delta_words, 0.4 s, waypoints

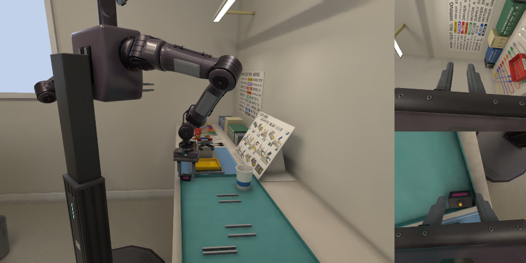R -43 455 924, 0 100 0, -99 0 16, 53. L -292 91 1431, 89 -1 46, 0 100 0, 24. Base. Camera 1349, 0 26 97, 100 -2 0

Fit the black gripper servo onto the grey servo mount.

R right 0 tipaway 0 close 7 L away 1 B500500500
